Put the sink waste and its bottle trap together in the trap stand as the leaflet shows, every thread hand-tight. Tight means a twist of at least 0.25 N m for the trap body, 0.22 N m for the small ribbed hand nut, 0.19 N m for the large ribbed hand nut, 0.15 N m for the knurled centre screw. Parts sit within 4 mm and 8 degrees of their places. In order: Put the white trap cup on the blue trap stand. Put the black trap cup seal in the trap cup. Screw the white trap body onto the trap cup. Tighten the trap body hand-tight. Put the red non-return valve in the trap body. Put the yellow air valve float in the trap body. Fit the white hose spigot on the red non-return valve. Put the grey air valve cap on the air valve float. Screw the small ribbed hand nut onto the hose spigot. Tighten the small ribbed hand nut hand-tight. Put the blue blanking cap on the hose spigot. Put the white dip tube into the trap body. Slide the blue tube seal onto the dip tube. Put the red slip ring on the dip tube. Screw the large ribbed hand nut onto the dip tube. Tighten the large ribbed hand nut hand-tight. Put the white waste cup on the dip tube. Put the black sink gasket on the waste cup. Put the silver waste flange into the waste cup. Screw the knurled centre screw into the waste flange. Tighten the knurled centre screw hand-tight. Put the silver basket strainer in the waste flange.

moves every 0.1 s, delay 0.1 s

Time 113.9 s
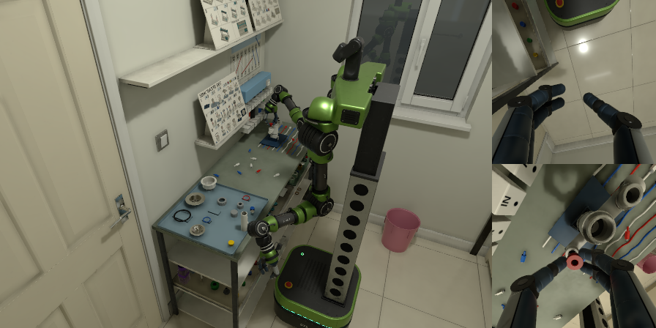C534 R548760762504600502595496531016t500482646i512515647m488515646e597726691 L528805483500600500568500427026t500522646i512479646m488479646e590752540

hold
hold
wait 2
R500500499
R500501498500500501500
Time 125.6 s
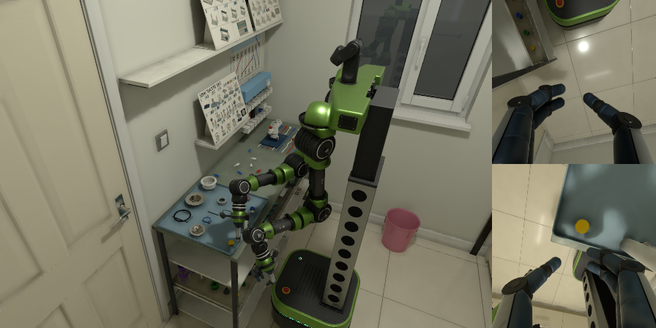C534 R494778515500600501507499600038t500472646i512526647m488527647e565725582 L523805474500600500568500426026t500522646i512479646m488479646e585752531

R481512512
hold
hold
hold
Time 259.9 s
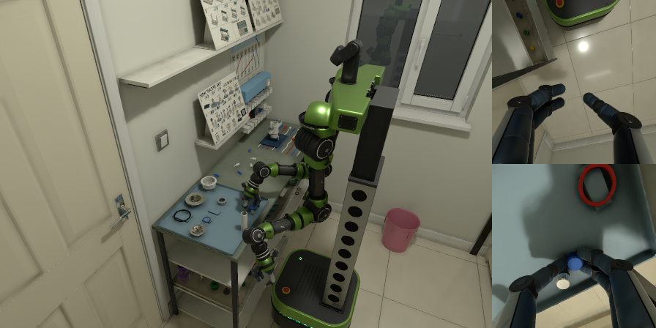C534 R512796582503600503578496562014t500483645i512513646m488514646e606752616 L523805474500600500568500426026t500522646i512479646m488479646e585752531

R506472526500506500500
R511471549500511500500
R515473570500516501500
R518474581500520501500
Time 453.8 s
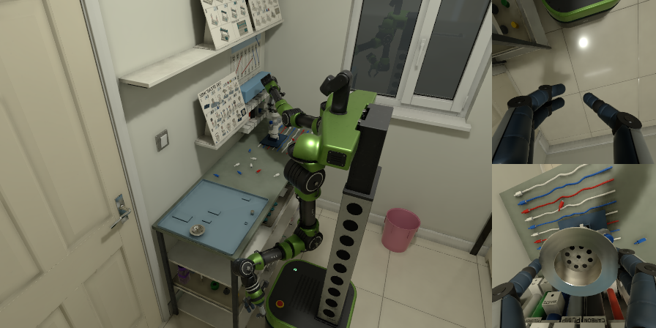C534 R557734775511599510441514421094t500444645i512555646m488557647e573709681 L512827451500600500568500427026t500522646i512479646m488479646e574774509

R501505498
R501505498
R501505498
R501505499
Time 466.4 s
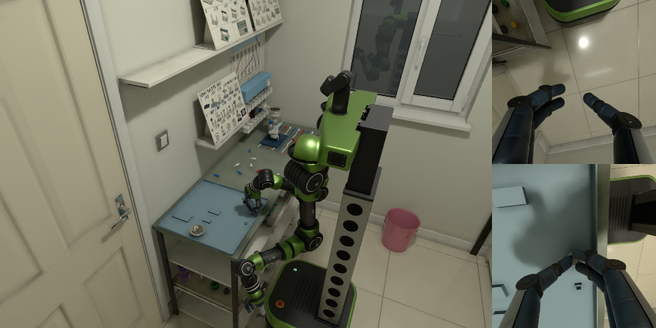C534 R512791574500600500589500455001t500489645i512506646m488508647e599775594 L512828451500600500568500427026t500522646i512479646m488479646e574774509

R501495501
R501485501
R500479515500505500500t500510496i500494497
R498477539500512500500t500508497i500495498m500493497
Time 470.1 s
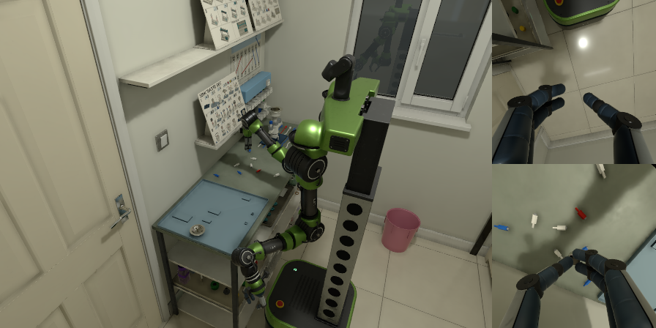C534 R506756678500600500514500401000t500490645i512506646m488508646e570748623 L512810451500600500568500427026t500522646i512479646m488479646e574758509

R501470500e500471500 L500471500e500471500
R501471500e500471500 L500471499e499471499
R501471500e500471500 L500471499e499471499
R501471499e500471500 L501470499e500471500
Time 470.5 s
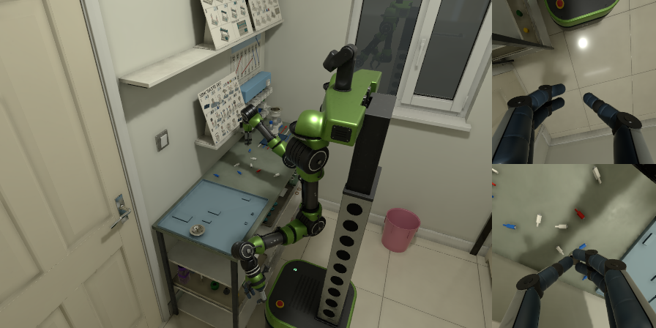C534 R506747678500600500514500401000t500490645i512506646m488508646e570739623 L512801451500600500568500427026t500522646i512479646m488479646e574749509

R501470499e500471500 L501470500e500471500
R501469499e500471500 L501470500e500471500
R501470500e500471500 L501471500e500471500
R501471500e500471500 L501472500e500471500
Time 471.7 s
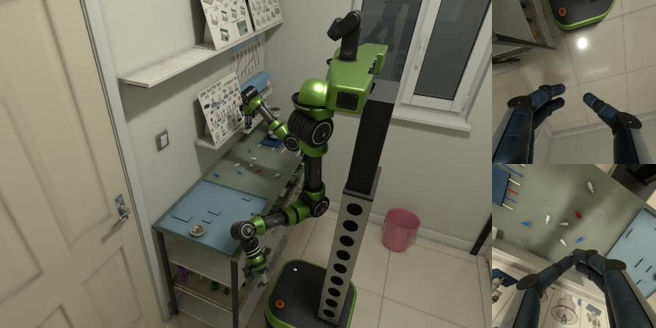C534 R506721678500600500514500401000t500490645i512506646m488509647e570712622 L512775451500600500568500427026t500522646i512479646m488479646e574722509

L501496500
hold
hold
hold
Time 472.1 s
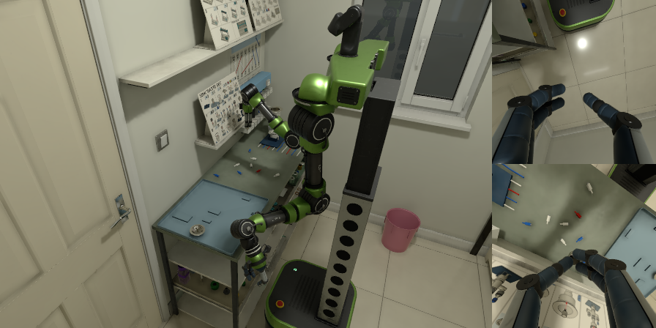C534 R506719678500600500514499401000t500490645i512506646m488509647e570709622 L512773451500600500568500427026t500522646i512479646m488479646e574719509

hold
B500497500
B500490500
B500481500
B500472500
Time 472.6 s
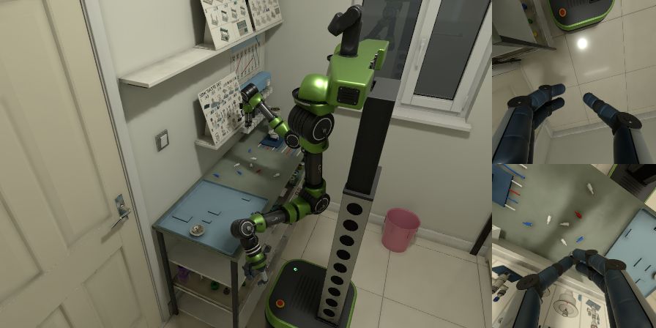C534 R507719679500600500514500401000t500490645i512506646m488509647e571709624 L513773452500600500568500427026t500522646i512479646m488479646e575719510

B500464500
B500456499
B500450499
B499444500
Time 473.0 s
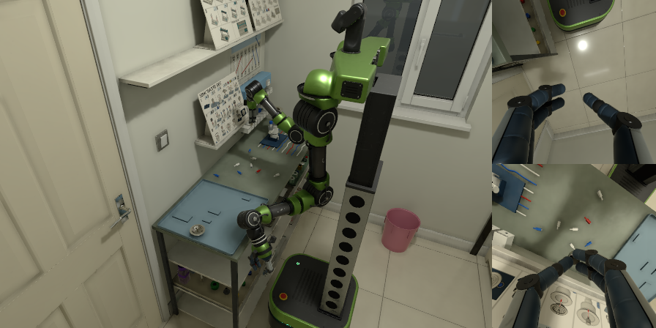C534 R514719693500600500513500401001t500490645i512506646m488509647e578709637 L519773466500600500568500427026t500522646i512479646m488479646e582719524

B499439500
B500436500
B500434499
R501500501 B500432499
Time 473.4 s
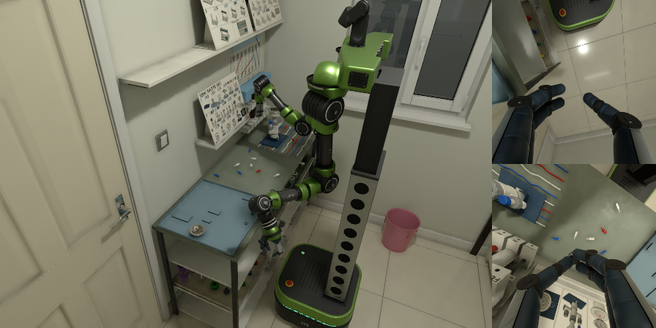C534 R526719716500600500513500401001t500490645i512506646m488509647e590709660 L531773489500600500568500427026t500522646i512479646m488479646e593719546

B500432499
B500434500
B499437500
B499440500
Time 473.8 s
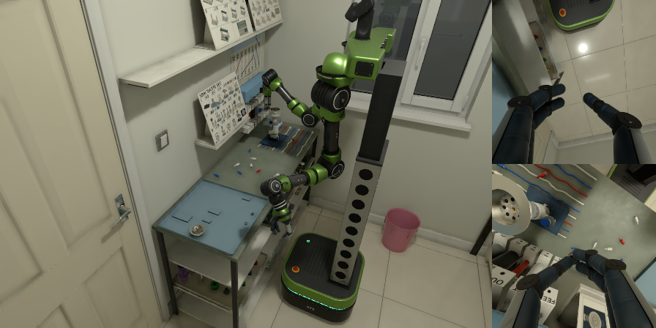C534 R539719743500600499513499401001t500490645i512506646m488509647e603709686 L544772515500600499568499427026t500522646i512479646m488479646e606719572

B500445499
B500451499
B500458500
B500465500
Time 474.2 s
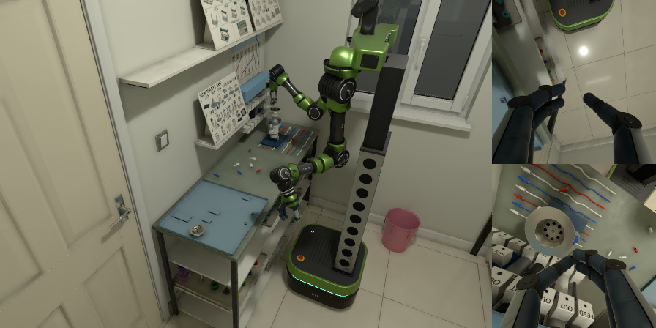C534 R551719764500600499513499401001t500490645i512506646m488509647e614709707 L555772537500600499568500426026t500522646i512479646m488479646e617719594

B500474500
B500483500
B500491500
hold
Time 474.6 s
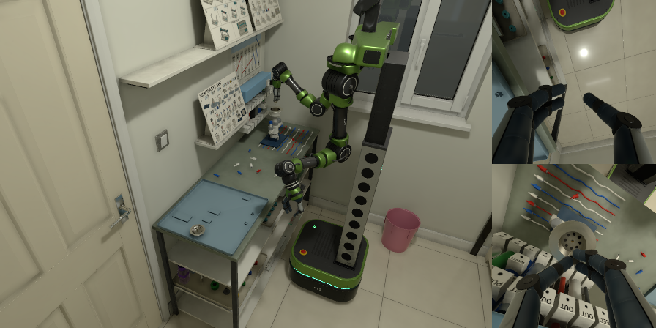C534 R556719775500600499513499401001t500490645i512506646m488509647e620709718 L561772548500600499568499426026t500522646i512479646m488479646e622719604

hold
hold
hold
hold
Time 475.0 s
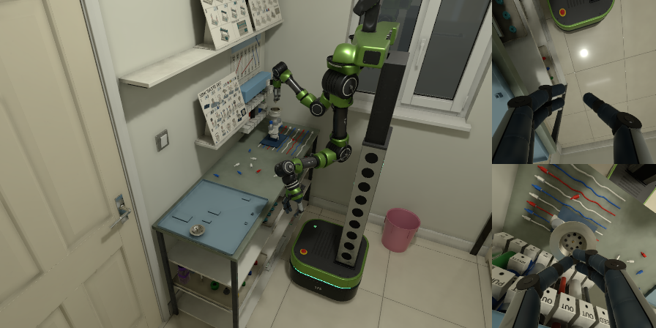C534 R556719775500600500513500401001t500490645i512506646m488509647e620709719 L561773548500600500568500426026t500522646i512479646m488479646e623719605

R502509502
R501519502
R501527501500499500500
R500528501
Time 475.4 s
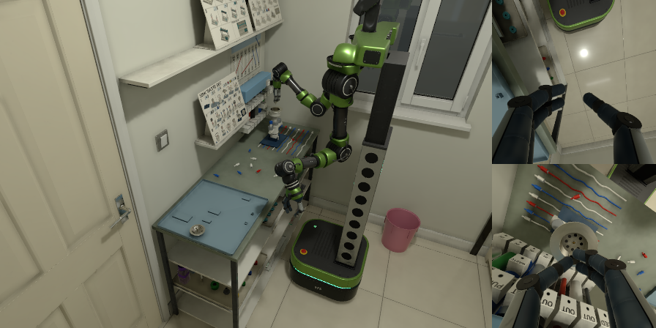C534 R556721775500600500513500401001t500490645i512506646m488509647e621710718 L561773548500600500568500426026t500522646i512479646m488479646e623719605

R501521501
R501512501
hold
hold
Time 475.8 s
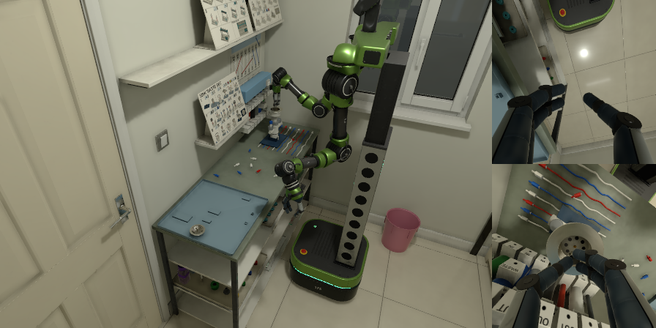C534 R556728776501600499514499401001t500490645i512506646m488509647e623711717 L561773548500600500568500426026t500522646i512479646m488479646e623719605

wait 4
R501499499
hold
hold
R501499499 L493499507501502504500t500508500i500491500m500491500
L483499516502503508500t500517500i500483500m500483500
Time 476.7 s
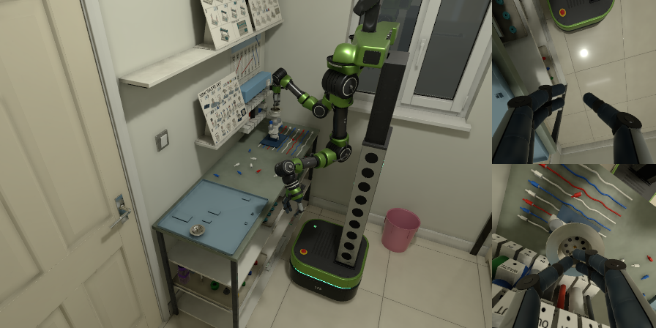C534 R556729776500600500514499401001t500490645i512506646m488509647e624711717 L561773548500600500568500426026t500522646i512479646m488479646e623719605

L469499531504506515500t500524500i500476500m500476500
L458498543506507520500t500527499i500473500m500473500
L450497554509508524500t500521499i500478500m500478500
L447495562512508525500
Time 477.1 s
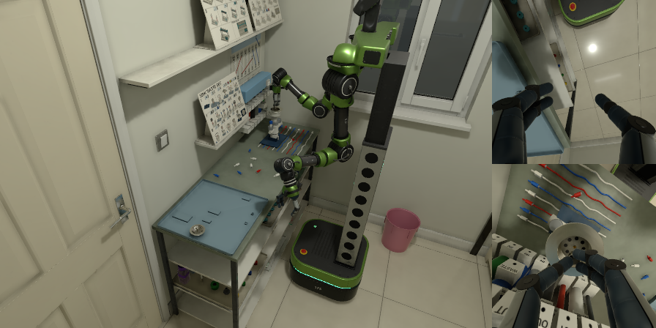C534 R556729776500600500514500401001t500490645i512506646m488509647e624711717 L552772556488599503563510423071t500545646i512457647m488457647e626718605

L447493568515507525500
L450491572517506523500t500502500
L454489575520505521500
L458487577521504520500
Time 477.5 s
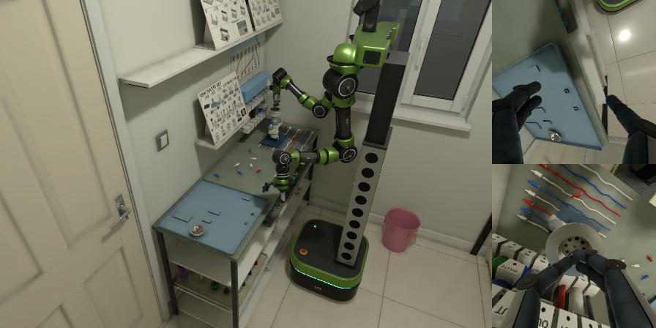C534 R556729776500600500514500401001t500490645i512506646m488509647e624711717 L535771576464592517551535422097t500557645i512444647m488444647e630718602

L462485580523503518500
L467484582524502515500
L472483584526502512500
L477482585527501510500
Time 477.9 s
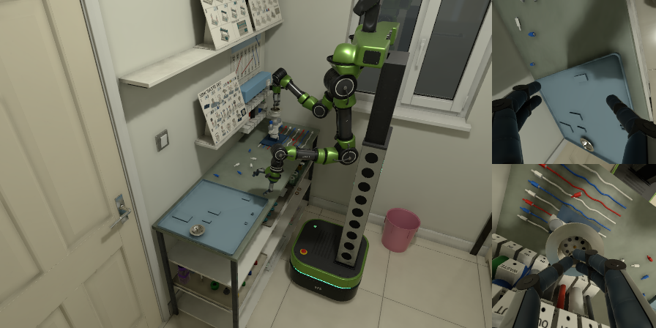C534 R556729776500600500514500401001t500490645i512506646m488509647e624711717 L523767598450579535541557429097t500558645i512443647m488443647e630718597

L482481585528501507500
L487480586529501505500
L492479587529500501500
L497478588530500498500
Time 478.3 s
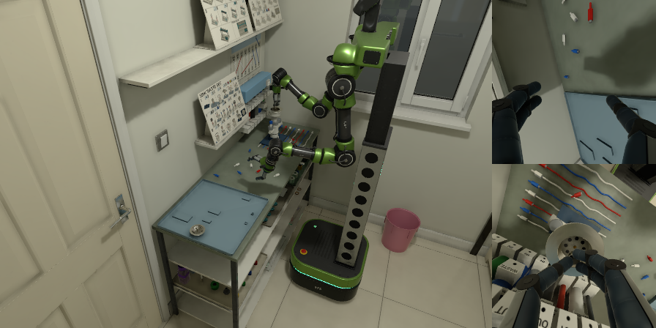C534 R556729776500600500514500401001t500490645i512506646m488509647e624711717 L515761629443558558533581451097t500558645i512443647m488443647e627719594

L502478588530500495500
L507478587530500492500
L512479587530500489500
L517480587529500486500
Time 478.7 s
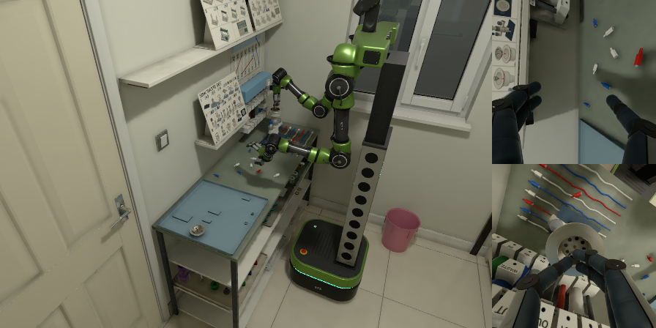C534 R556729776500600500514500401001t500490645i512506646m488509647e624711717 L515754657444540572536591478097t500558645i512443647m488443647e621719591

L522481586528501482500
L526482585527501479500
L530483584525502476500
L534485583523502474500
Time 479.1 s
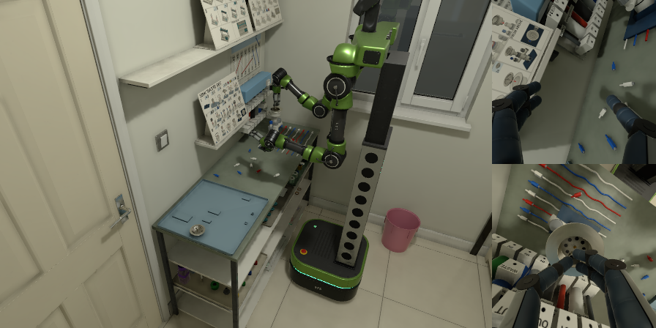C534 R556729776500600500514500401001t500490645i512506646m488509647e624711717 L521748684449526582552586505097t500558645i512443647m488443647e614720592

L538486582521502471500
L541488581519503469500
L544490580517503468500
L547492578514504467500
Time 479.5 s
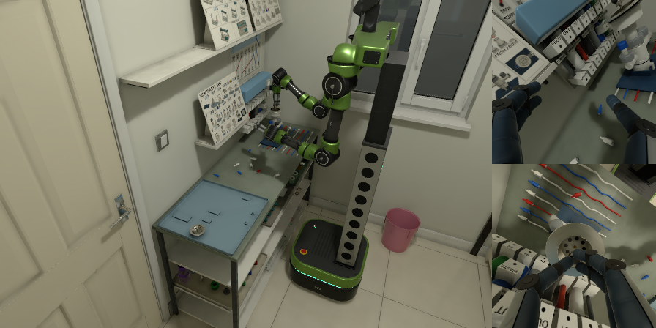C534 R556729776500600500514500401001t500490645i512506646m488509647e624711717 L530744707456520587571567521097t500558645i512443647m488443647e606720598

L549494577511504467500
L550496576509505467500
L549498576506505468500
L545501576504504470500
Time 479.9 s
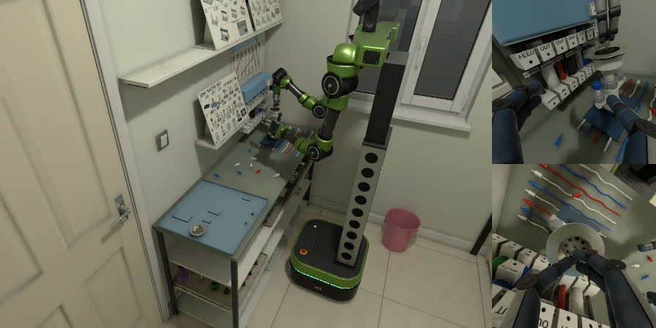C534 R556729776500600500514500401001t500490645i512506646m488509647e624711717 L546741735467521592592531526097t500558645i512443647m488443647e599719608

L534504573502503477500
L520507568501502484500
L507509559
L499509549
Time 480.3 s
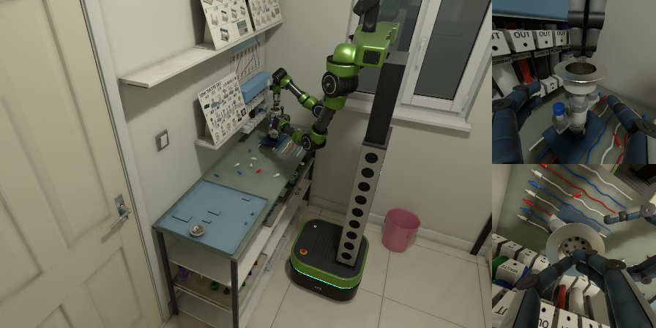C534 R556729776500600500514499401001t500490645i512506646m488509647e624711717 L558743758476526594597504523097t500558645i512443647m488443647e593715625

L495508537
L495506527500500499500
L496503516
hold
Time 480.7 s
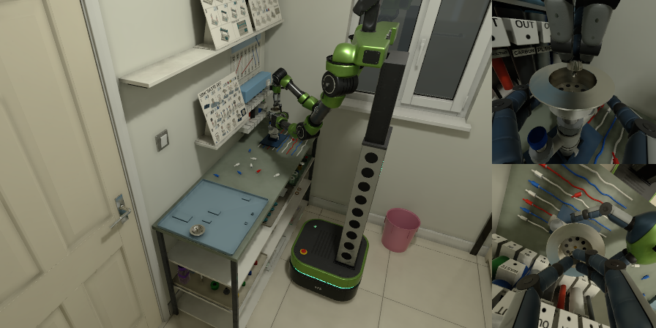C534 R556729776500600499514499401001t500490645i512506646m488509647e624711716 L558746771478526594597500523097t500558645i512443647m488443647e588707640

hold
hold
hold
hold
hold
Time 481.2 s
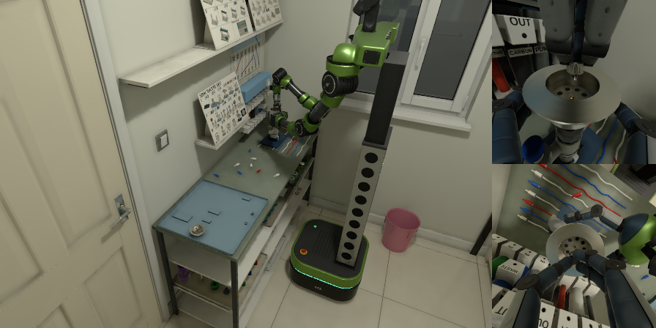C534 R556729776500600499514499401001t500490645i512506646m488509647e624711716 L557746775478526594597500523097t500558645i512443647m488443647e587705643

hold
R500499498 L500499497
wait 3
L500499498
hold
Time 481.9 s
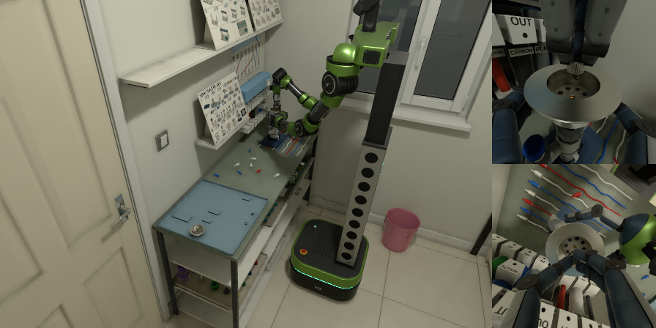C534 R556729776500600499514499401001t500490645i512506646m488509647e624711716 L557746774478526594597500523097t500558645i512443647m488443647e587705643

hold
Lt500494500i500505500m500505500
hold
Lt500494500i500505500m500505500
Lt500494500i500505500m500505500
Lt500494500i500505500m500505500
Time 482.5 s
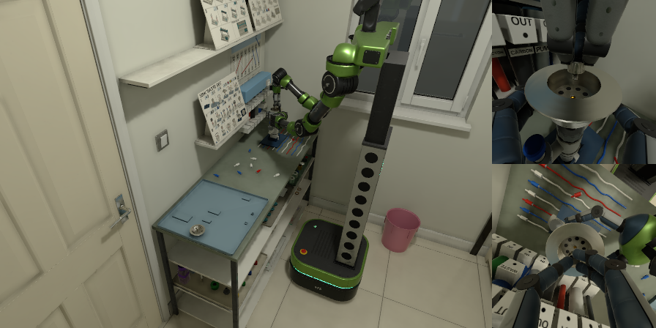C534 R556729776500600499514499401001t500490645i512506646m488509647e624711716 L557746774478526594597500523088t500553645i512448647m488448647e587706643

Lt500494500i500505500m500505500
Lt500494500i500505500m500505500
Lt500495500i500505500m500505500
Lt500495500i500505500m500505500
